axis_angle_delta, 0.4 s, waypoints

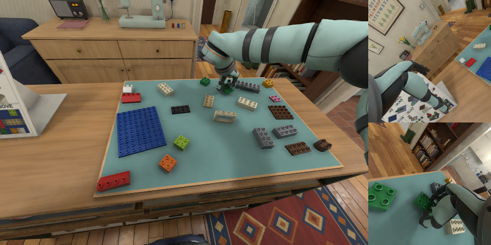R 671 -258 17, -1 0 -100, 32 -95 0, 13, tips 14 20 91, 15 55 92, 5 37 55. L 504 277 332, 0 0 -100, -100 0 0, 81, tips 13 10 103, 18 -89 104, 3 -90 105. Base. Head -9 32. Camera 253 -13 343, 62 -13 -77, -14 -99 5

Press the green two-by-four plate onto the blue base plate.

right position: -0.1 -0.1 -1.0; rotation: 0.56 -0.06 -0.83 0.1; gripper: 0.0; thumb: 0.0 0.3 -0.2; index: 0.0 -0.4 -0.1; middle: 0.0 0.0 0.0
left position: 0.0 0.0 0.0; rotation: 1.00 0.02 -0.02 0.1
base: 0.0 0.0 0.0
